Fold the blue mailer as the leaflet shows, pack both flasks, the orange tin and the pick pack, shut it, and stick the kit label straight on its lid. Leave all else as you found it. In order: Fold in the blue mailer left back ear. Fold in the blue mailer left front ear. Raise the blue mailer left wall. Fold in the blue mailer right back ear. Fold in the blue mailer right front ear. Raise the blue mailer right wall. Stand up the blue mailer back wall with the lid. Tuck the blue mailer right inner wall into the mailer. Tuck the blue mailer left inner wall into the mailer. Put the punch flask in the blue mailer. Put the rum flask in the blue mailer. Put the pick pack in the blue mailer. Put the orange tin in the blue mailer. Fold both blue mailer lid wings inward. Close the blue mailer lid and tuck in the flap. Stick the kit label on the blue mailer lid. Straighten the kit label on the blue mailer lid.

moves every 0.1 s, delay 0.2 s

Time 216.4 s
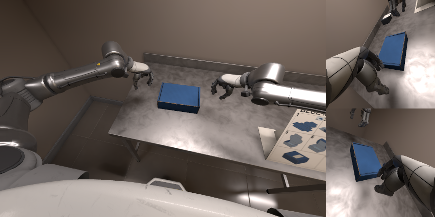C556 R571622359495600506441492580027t515529634i525572635m507572635r489543572e646554271 L475622376499600500415500448053t511498634i525428635m507428636r489457572e381577314

Lt502489500
Lt502489500
Lt502489500
Lt501492500m500501499
Lt501483497i499509498m500509497r500500498
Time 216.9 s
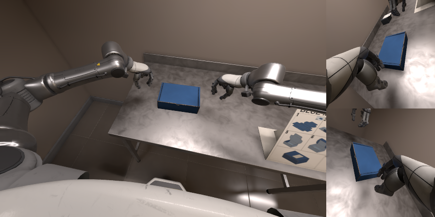C556 R571622358495600506441492580027t515529634i525572635m507572635r489543572e646554271 L475622376499600500414500448037t513481634i525428635m507428636r489457572e381577313

Lt500501500i500499500m501500500r500500499
R501495497500499500500 Lt500501501i500498501m500498501
R506479487499495499500 Lt499499500i500498500m500498500
R511464477499491499500 Lt500499500i500499500m500498500r500500501
R514456472499488499500 Lt500499500
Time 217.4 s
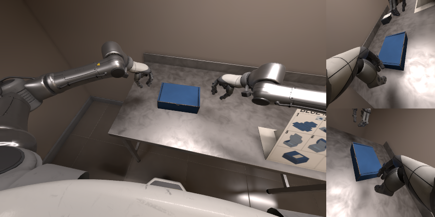C556 R571622358495600506441492580027t515529634i525572635m507572635r489543572e646553270 L475622376499600500415500448026t515472634i525429635m507430635r489457571e381577313

R515456471498488499500
R514456472498488498500
R514456473498488498500
R514455472497488498500
R514455472497488499500
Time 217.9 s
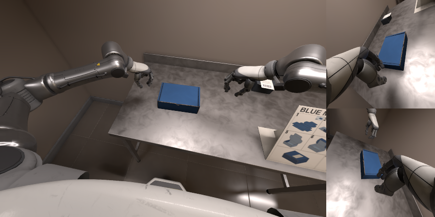C555 R578601346497600504427495568027t515529634i525572635m507572635r489543572e650533258 L475622376499600500415500448026t515471634i525428635m507428635r489457571e381577314

R514455472497488499500
R512460474498489499500
R507474483498493499500
hold
R500498500499499500500
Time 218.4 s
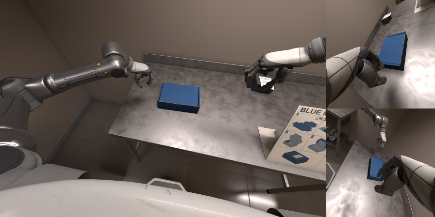C555 R586579332499600502414498551027t515529634i525572635m507572635r489543572e651521244 L475622376499600500415500448026t515471634i525428635m507428635r489457571e381577314

hold
hold
B500500499
B502496492
B505490478
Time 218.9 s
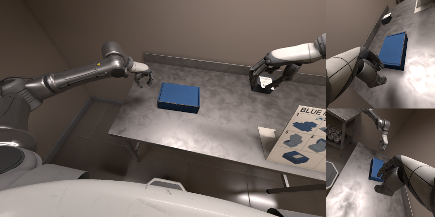C556 R586577330499600500413499549027t515529634i525572635m507572635r489543572e651520243 L475622376499600500415500448026t515471634i525428635m507428635r489457571e381577314

B509483463
B512476450
B515470440
B516467431
B517465426
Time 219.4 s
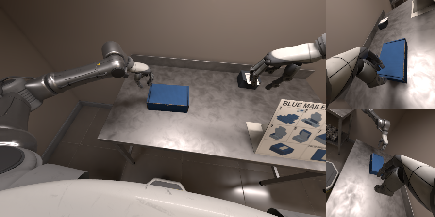C555 R587577331500600500413500549027t515529634i525572635m507572635r489543572e653520243 L476622376500600500414500448026t515471634i525428635m507428635r489457571e382577314

B517463424
B517464426
B515467431
B514470437
B512475448
